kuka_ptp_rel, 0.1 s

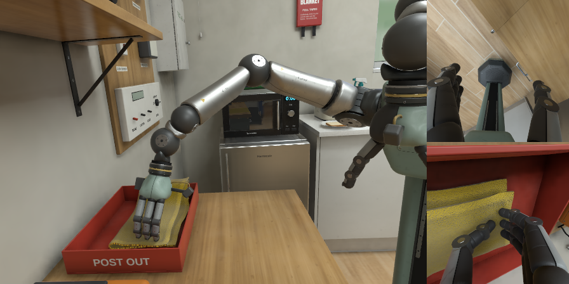R joints -54 140 17 70 -24 32 90, 712 -480 31, 39 10 -92, 66 67 35, 7, tips 0 -14 145, 23 11 147, 0 11 147, -23 11 147. L joints 140 5 -115 92 -69 49 -94, 485 -15 201, 0 0 -100, 0 -100 0, 126, tips 0 76 145, 23 -74 147, 0 -74 147, -23 -74 147. Torso joints 638. Camera 970 87 414, -64 -73 -26, -74 67 -7

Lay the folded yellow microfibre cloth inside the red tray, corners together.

R: PTP_REL {A1 -0.75, A2 0.82, A3 0.58, A4 -0.89, A5 -0.05, A6 0.28, A7 0.53}
R: GRIP(8.2)
